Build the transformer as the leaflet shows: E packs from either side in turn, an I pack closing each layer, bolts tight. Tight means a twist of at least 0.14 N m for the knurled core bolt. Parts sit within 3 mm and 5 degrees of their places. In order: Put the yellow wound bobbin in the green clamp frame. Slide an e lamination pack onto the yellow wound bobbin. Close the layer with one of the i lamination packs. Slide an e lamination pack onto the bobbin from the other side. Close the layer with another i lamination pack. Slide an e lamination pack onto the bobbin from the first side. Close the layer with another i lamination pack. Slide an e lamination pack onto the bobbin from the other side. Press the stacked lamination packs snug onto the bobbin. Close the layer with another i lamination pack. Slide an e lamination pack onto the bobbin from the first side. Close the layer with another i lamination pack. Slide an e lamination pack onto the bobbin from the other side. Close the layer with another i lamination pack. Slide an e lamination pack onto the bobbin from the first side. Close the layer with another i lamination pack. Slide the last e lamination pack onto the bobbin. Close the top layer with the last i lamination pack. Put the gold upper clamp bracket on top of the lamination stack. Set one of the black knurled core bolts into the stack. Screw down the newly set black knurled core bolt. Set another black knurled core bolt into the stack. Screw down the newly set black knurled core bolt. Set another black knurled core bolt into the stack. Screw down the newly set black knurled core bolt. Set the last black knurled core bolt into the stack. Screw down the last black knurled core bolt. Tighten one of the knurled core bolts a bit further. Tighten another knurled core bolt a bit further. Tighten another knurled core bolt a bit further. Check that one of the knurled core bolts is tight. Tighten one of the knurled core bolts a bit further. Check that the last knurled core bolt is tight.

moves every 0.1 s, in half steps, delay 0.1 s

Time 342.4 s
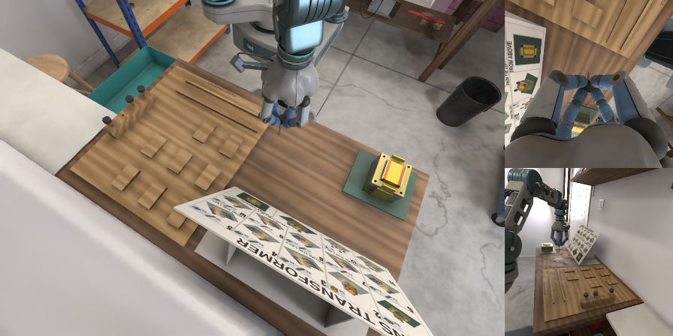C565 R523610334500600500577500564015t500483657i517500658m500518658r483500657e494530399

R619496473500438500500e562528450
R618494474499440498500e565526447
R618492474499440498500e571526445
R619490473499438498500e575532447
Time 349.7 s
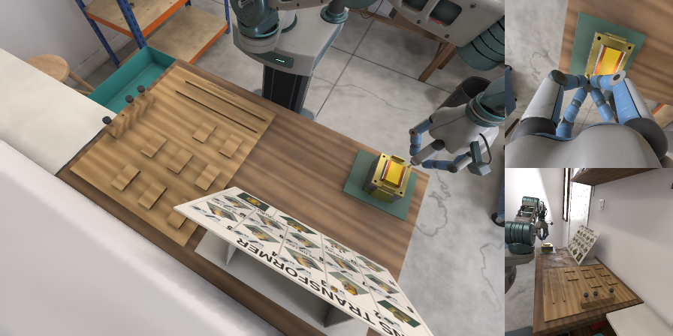C565 R603623316500600500447500585015t500483657i516500657m500517657r482500657e549552365

R500510500i476499486m499475485r523499487
R500510500i476499486m499475485r523499486
R498508501i476498486m499475485r523498486
R498508501i476498486m499475485r523498486
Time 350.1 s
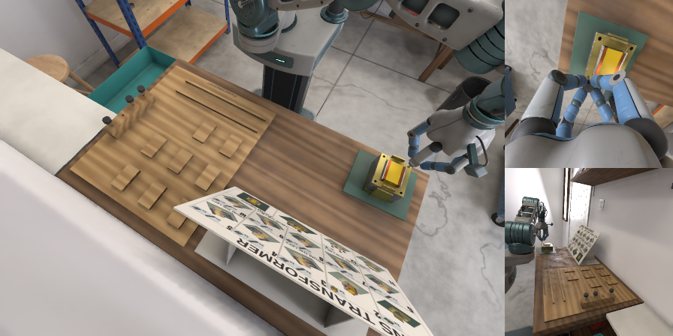C565 R603625316500600500447500585015t500483657i516500657m500517657r482500657e550552365

R500510500503500500500i476498486m499475485r523498486
R500510500i476498485m499475485r523498486
R500510500500500500500t500515492i478500487m500478487r521500488
hold
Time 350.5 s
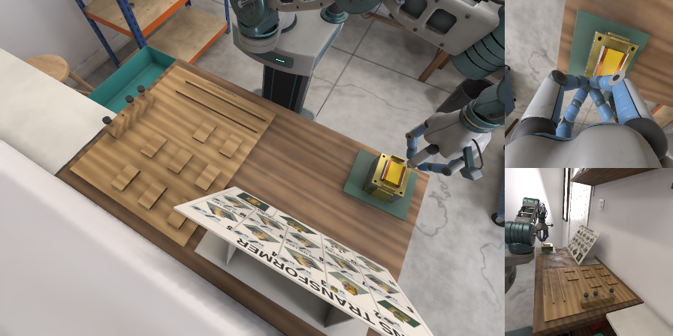C565 R603627316500600501447499585012t500484657i515500657m500515657r484500656e550553364

R500506500
R500508500
R500510500
R500508500
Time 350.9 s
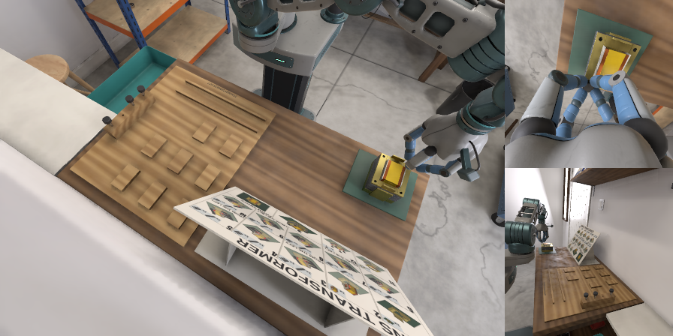C565 R603629316500600501447499585014t500483657i516500657m500516657r483500657e550554364

R500508500
R500508500
R500510500
R500512500503500500500
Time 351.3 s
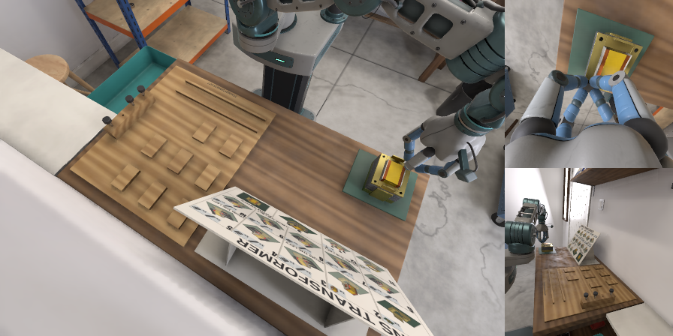C565 R603630316500600500447500585012t500484657i515500657m500515657r483500656e550554364

hold
hold
R500510503
hold
hold
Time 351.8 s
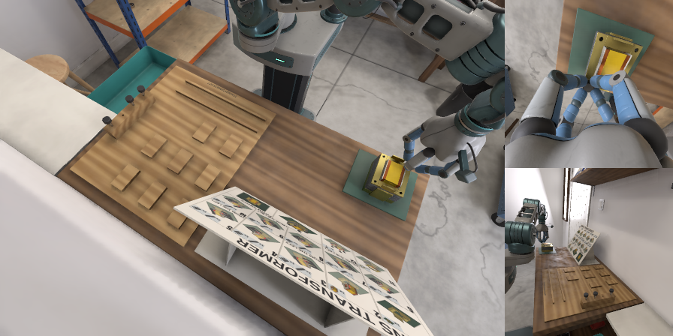C565 R603630316500600501447499585015t500483657i516500657m500517657r482500657e550554363

R500500500500500500500
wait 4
Rt500511495i484500491m500484491r515500492
Rt500503499i496500498m500496498r504500498
Rt500498500i502500500m500502500r498500500
Rt500496500i503500500m500503500r497500500
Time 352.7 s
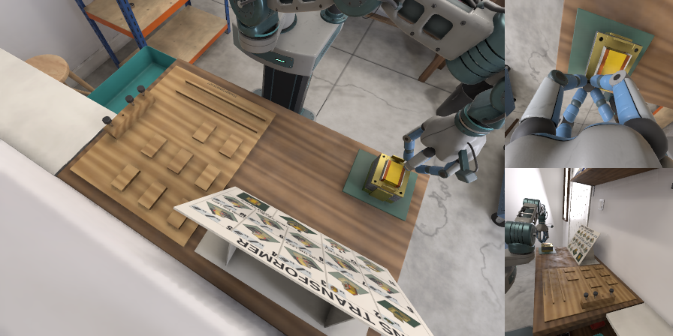C565 R603630316500600501447499585017t500482657i517500658m500518658r481500657e550554364

Ri503500500m500503500r497500500
hold
Ri502500500m500502500r499500500
Ri502500500m500502500
R500498500t500499500
R500492500r499500500
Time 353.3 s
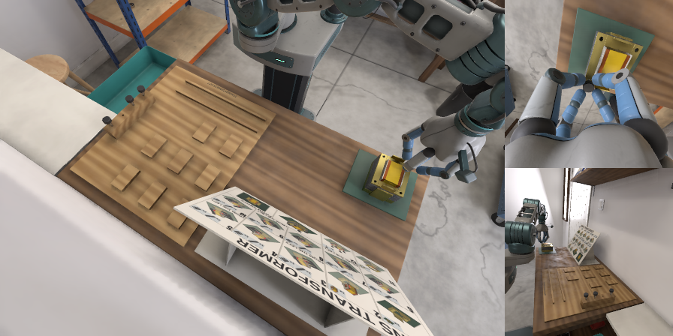C565 R603630316500600501447499585024t500478657i521500658m500522658r478500657e550554364

R503486500
R501482502498500501500
R501484502
R500490500
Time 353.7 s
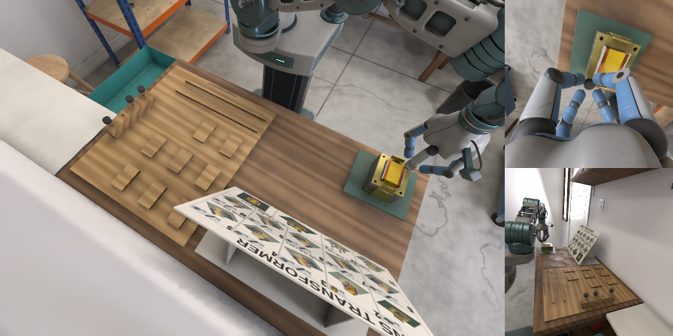C565 R603627316500600501447499585026t500478657i522500658m500522658r478500657e550553364

hold
hold
hold
Rt500505500i495500500m500494500r504500500
hold
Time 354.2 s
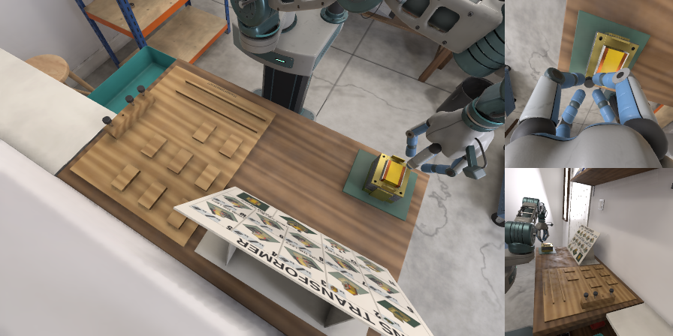C565 R603626316500600500447499585026t500478657i522500658m500523658r477500657e550553364

Rt500505500i494500500m500494500r504500500
Rt500504500i496500500m500496500r504500500
Rt500501500i498500499m500498499r501500500
Rt500506497i490500495m500490495r509500496
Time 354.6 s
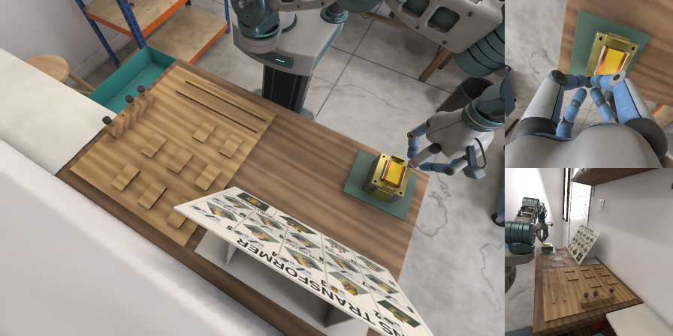C565 R603626316500600500447499585013t500484657i516500658m500516658r482500657e550553364

Rt500501499i498500499m500498499r501500499
Rt500505498i493500497m500493497r507500497
R498502501499514498500t500507497i489500494m500488494r511500495
R498512501499558498500t500510495i485500491m500484491r515500492
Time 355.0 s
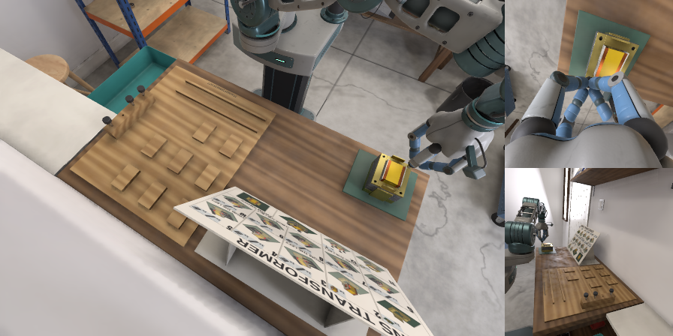C565 R603626316500600500448500586005t500488656i512500656m500511656r487500655e550553364

R500516500500598500500t500497502i504500502m500504502r497500503
R500514500501616502500r496500503
R500514500501618502500m500505502e502506499
R500512500500618500500i506500504
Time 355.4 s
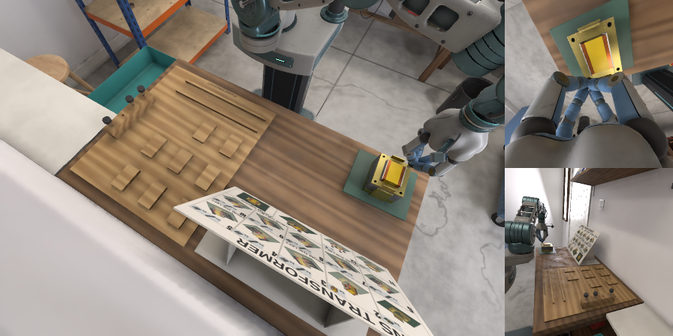C565 R603627316500600500517500599008t500486657i510500654m500514657r486500657e550551364

R501512502500618500500i507500504
R501512502500618500500i508500505
R501512502500618500500i509500505
R501512502502618499500i510500506
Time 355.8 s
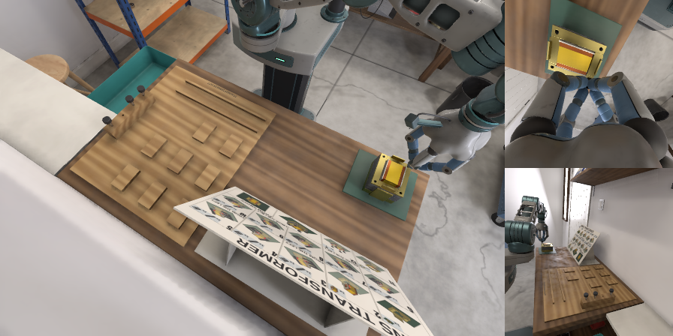C565 R603627316500600499587500550011t500485657i510500654m500515657r485500657e550551365

R500514500502618499500i512500507e502504496
R500514500501618502500i513500507e504504499
R503514500501618502500i514500507e504506499
R503514500500618500500i515500508
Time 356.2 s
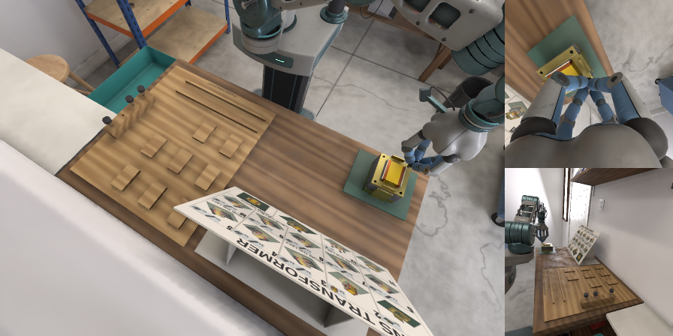C565 R603627316500600500593500464011t500485657i510500655m500515657r485500657e551550365

R500514500500616500500i516500508
R500514500500616500500i518500508
R502514499500618500500i519500508
R501514502500618500500i520500508
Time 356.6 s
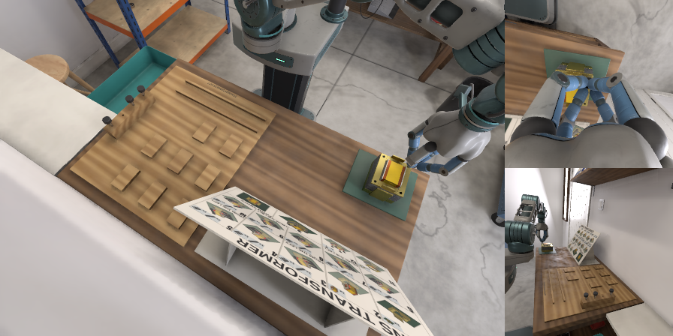C565 R603627316500600499532499405011t500485657i510500655m500515657r485500657e551549365

R503516500503618500500i521500508
R503516500503618500500i522500509e502508496
R502516499501618502500i523500509
R500514500501618502500i525500509
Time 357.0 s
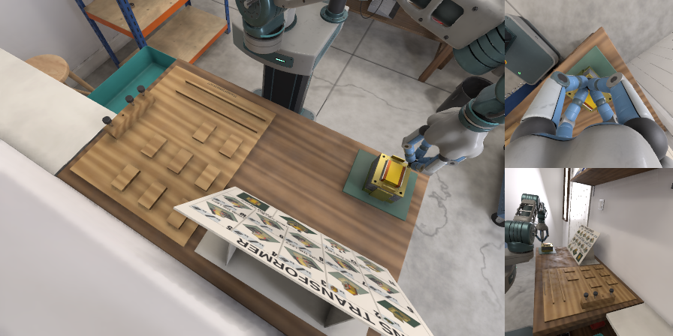C565 R603627316500600500447500415011t500485657i510500655m500515657r485500657e551548364

R502516499501618502500i525500509
R500516497500618500500i526500509
R499514498500618500500i526500509
R499502498501618502500i512500504e504500499
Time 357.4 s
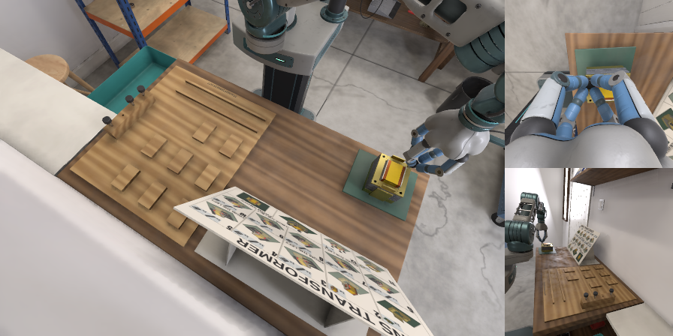C565 R603628316500600500401500487010t500485657i526500662m500515657r485500657e552546365

R500492500501604502500i489500496
R500492500500560500500i483500494m500500501
Ri485500495
Ri492500497
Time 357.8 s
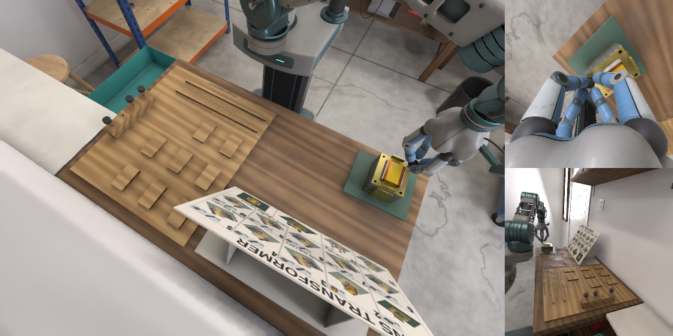C565 R603627316500600500411500545011t500485657i521500660m500515657r485500657e552546365

hold
R500500500500484500500
R498500501500442500500
R498500501500402500500
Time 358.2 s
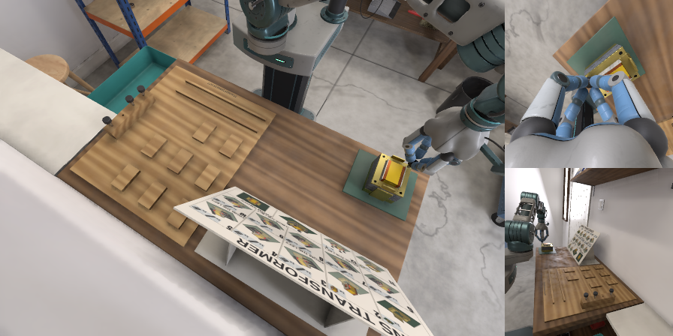C565 R603627316500600500406500535011t500485657i516500658m500515658r485500657e552545365

R500500500500384500500
R500498500500382500500e494512499
R500500500500382500500
R499500498500382500500
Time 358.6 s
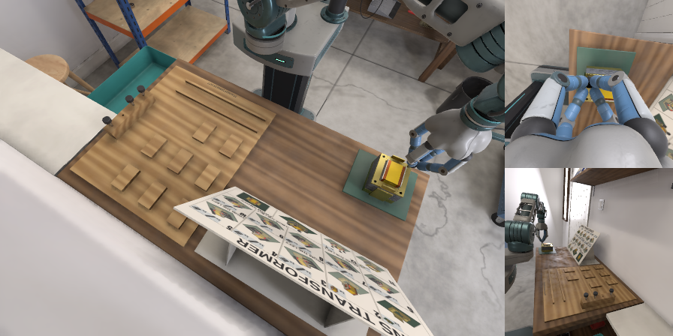C565 R603626316500600500412500453011t500485657i515500658m500515658r485500657e551546365

R500500500500382500500
R500500500500384500500
R499500498501384502500
R500500500501382502500e500512497
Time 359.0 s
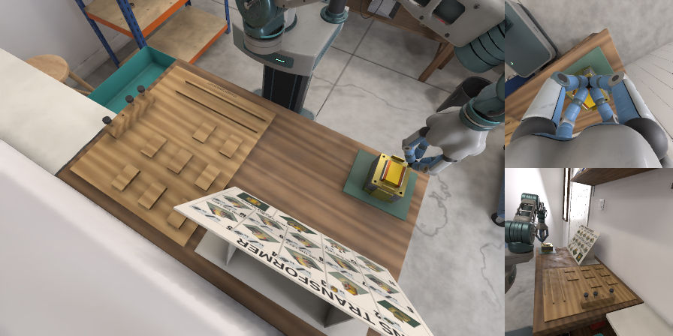C565 R603627316500600500480500402011t500485657i515500658m500515658r485500657e551547365

R501500502500382500500
R498500501500384500500
R500500500500384500500
R502502499500382500500
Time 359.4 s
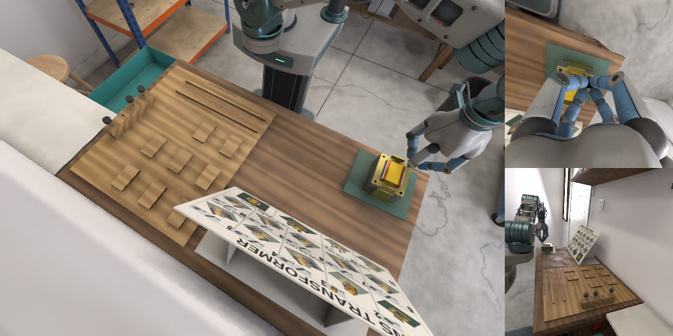C565 R603627316500600500563500422011t500485657i515500658m500515658r485500657e551549365

R497500500500382500500e497512497
R498498501500382500500
R500498500500384500500
R501500502500384500500
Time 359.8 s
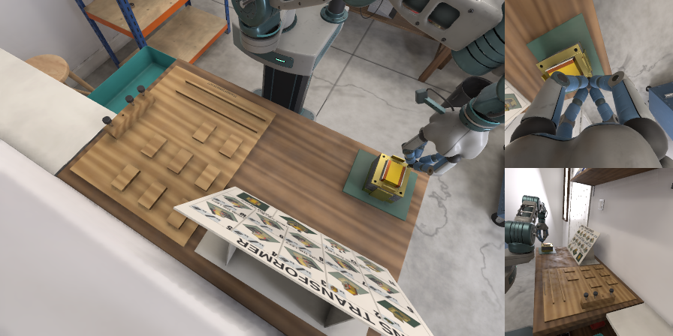C565 R603626316500600500600500499011t500485657i515500658m500515658r485500657e550550365

R500502500500382500500
R500500500498382501500
R500500500498382501500
R501500502500382500500e498508501
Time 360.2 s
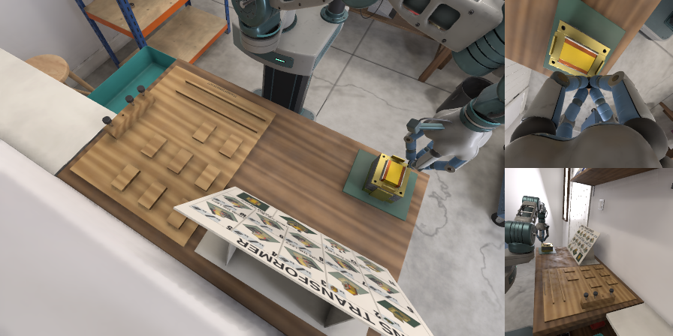C565 R603627316500600500556500583011t500485657i515500658m500515658r485500657e550551365

R500500500500384500500
R499498498500384500500
R500498500500382500500
R498502501500412500500
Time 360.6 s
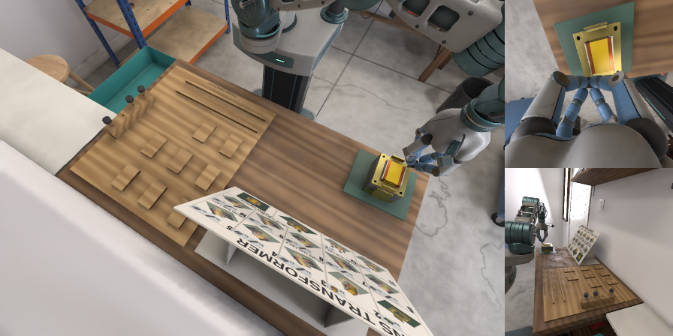C565 R603626316500600500482500598011t500485657i515500658m500515658r485500657e550552364

R498512501500500500500e497510500
R500518500500580500500
R500512500499612498500
R500510500500618500500
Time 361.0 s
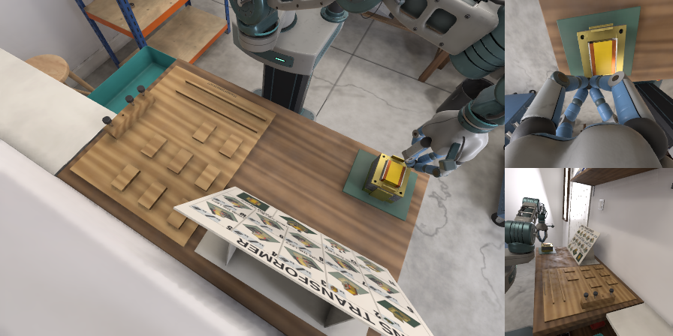C565 R603628316500600500495500600010t500486657i515500658m500515658r485500657e550553364

R500510500501620502500
R498510501501620502500t500499501e503502500
R498510501500620500500m500500499e498506501
R498510501500620500500
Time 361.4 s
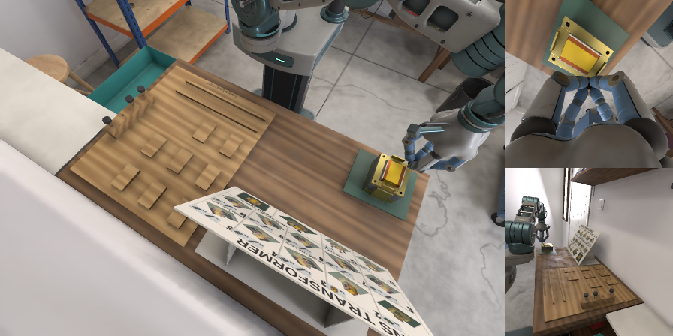C565 R603628316500600499574500568010t500485657i515500658m500515658r485500657e550551365

R498510501503618500500
R498510501503618500500i499500500
R498510501503620500500
R498510501500620500500m500499500
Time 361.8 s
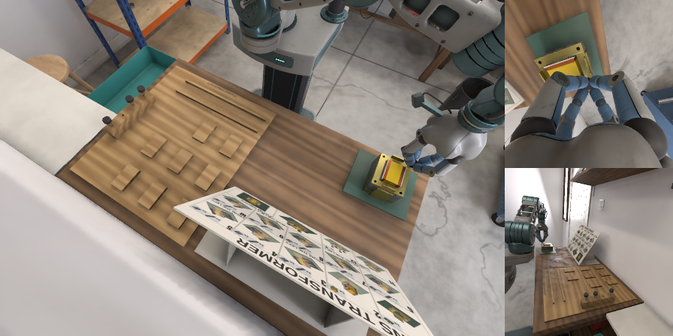C565 R603628316500600500599500486011t500486657i515500658m500516657r485500657e550551364

R498510501500618500500e500502500
R498510501502618499500t500498500r501500500
R498510501502618499500
R500510500501620502500i499500499
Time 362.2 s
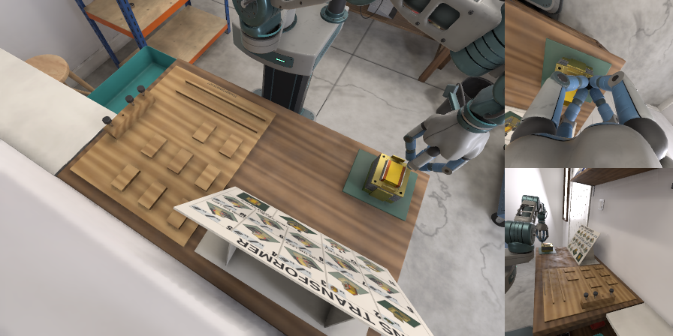C565 R603628316500600499543499410012t500485657i515500658m500516657r485500658e550549365

R500510500501620502500t500499501
R498510501500618500500m500498500
R498508501502618499500e497502497
R498510501502620499500t500501500i499500500
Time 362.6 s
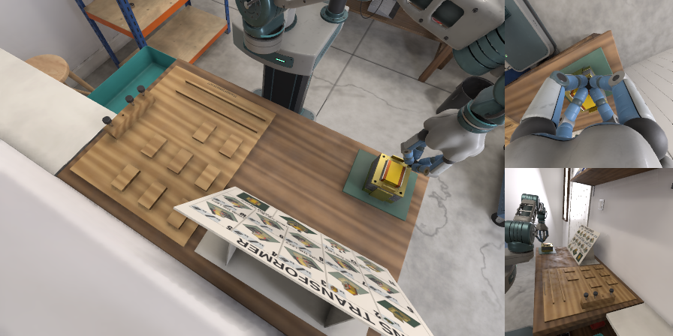C565 R603628316500600499468499405012t500484658i515500657m500515658r485500658e551548365

R498510501500620500500
R501510502501618502500
R501510502501618502500
R500508500500620500500t500501500
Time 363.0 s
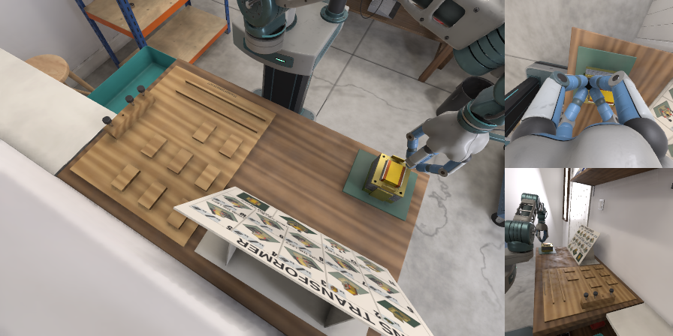C565 R603628316500600500406500465012t500484658i515500657m500515658r485500658e552547364

R500498500500620500500t500502500r502500500e498498501
R500492500500604500500t500502499
R500494500500560500500r502500499
Rr500500499
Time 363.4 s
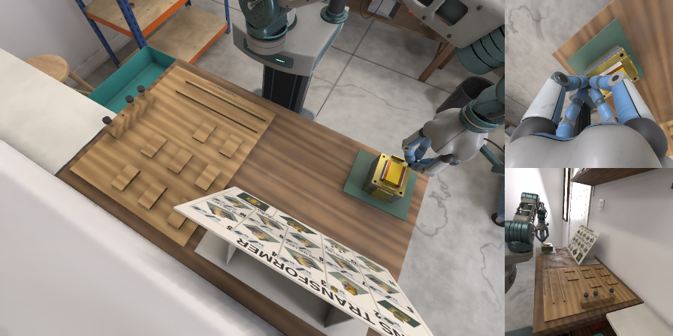C565 R603627316500600500410500544009t500486657i514500657m500514657r486500658e552546365

R501500502500502500500t500499500m500501500r499500500
R500500500i501500500
R500498500500486500500
R500498500500442500500
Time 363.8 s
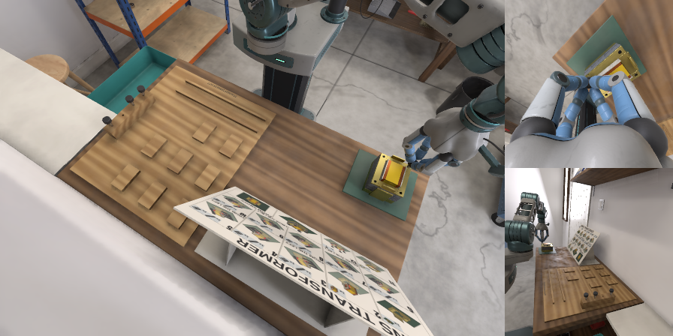C565 R603627316500600500410500543010t500485657i515500657m500515657r486500657e552546365

R500498500500400500500
R500500500500384500500
R500500500500382500500
R500500500500382500500e493514501
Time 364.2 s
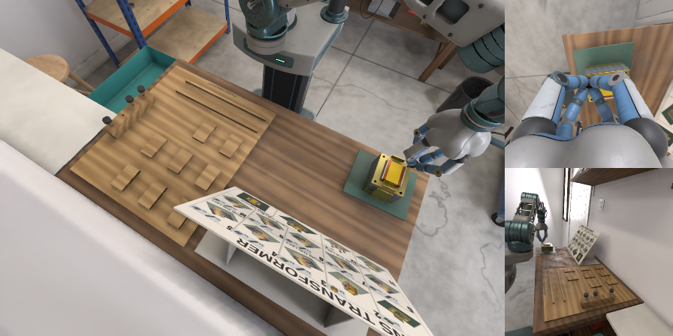C565 R603627316500600500404500473011t500485657i515500657m500515658r485500657e552546365

R500500500500384500500
R498500501500384500500
R500500500500382500500
R500500500500382500500
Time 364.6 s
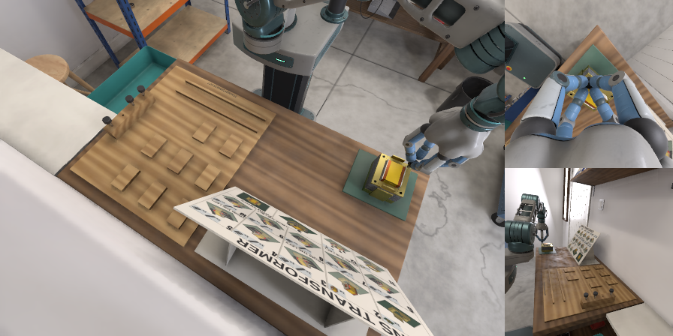C565 R603627316500600500459500409011t500485657i515500657m500515658r485500658e551548365

R500500500500382500500
R500500500501382502500e500508500
R500500500501384502500
R500500500500384500500
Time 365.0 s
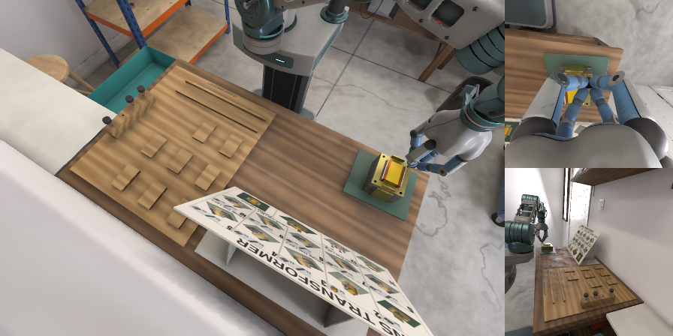C565 R603627316500600500545500410011t500485657i515500657m500515658r485500658e551549365

R498500501500382500500
R498500501500382500500e496512498
R500500500500384500500
R500500500500384500500
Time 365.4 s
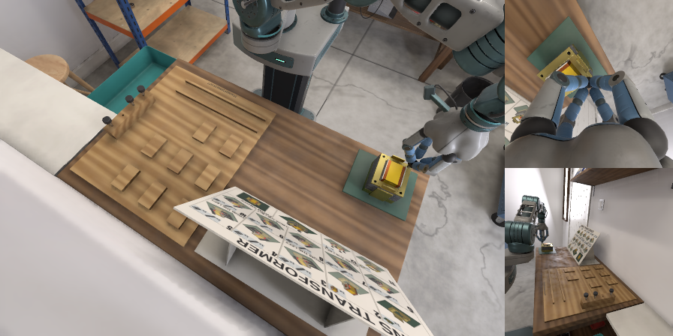C565 R603627316500600500597500477011t500485657i515500657m500515658r485500658e550550364

R501500502500382500500
R500500500500382500500
R497500500498382501500
R500500500497382500500
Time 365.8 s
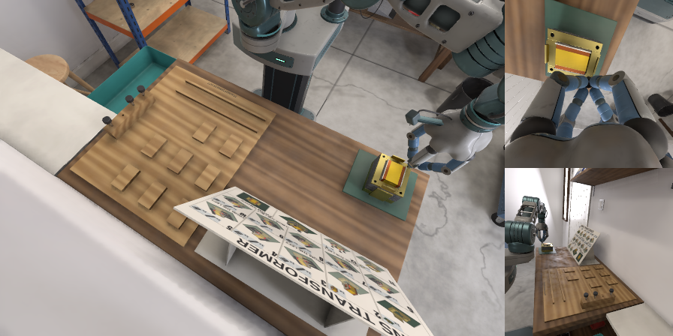C565 R603627316500600500572500569011t500485657i515500657m500515658r485500658e550551364

R501498502500384500500e498510501
R500498500500384500500
R500502500500382500500
R500500500500382500500
